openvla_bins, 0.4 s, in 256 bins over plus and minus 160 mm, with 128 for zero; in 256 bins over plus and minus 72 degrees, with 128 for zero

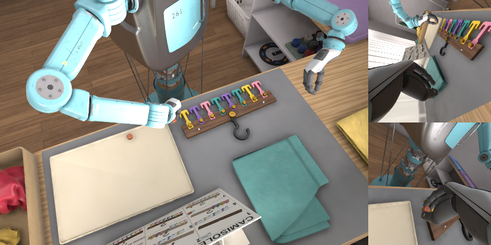R -44 -14 962, 4 49 87, 44 -79 42, 13, tips 15 33 124, 24 58 125, 6 63 125. L 454 -118 886, 22 83 51, 86 -41 31, 10, tips 15 -34 124, 21 -59 125, 4 -59 125. Base. Camera 880, -5 -49 -87

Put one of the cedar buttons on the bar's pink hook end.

166 116 126 129 140 150 0 128 128 128 128 128 128 128 128 128 128 128 128 128 128 128 28 128 128 128 128 128 128 128 128 128 128 128 128
